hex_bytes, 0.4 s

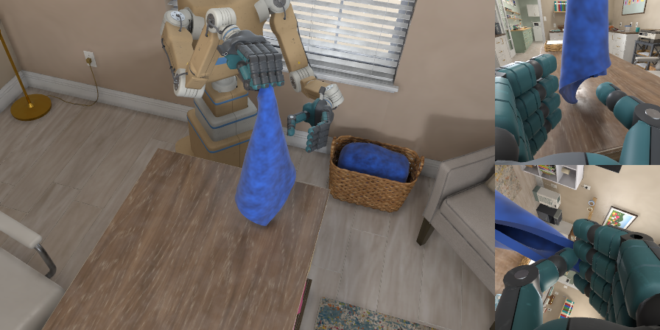R 51 813 1071, 49 23 -84, 36 -93 -5, 0, tips 0 -13 179, 43 5 183, 14 5 183, -14 5 183, -43 5 183. L 197 1163 1226, -51 -3 -86, -86 0 51, 51, tips 0 40 180, 43 -37 184, 14 -37 184, -14 -37 184, -43 -37 184. Camera 2145, 0 73 68, 100 0 0

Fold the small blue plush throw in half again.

7FF81D7FA87C7A2D09FFC8008008008008008008008008008008008008008008008017F1804800800800AB5800800800800800800800800800800800800800800800
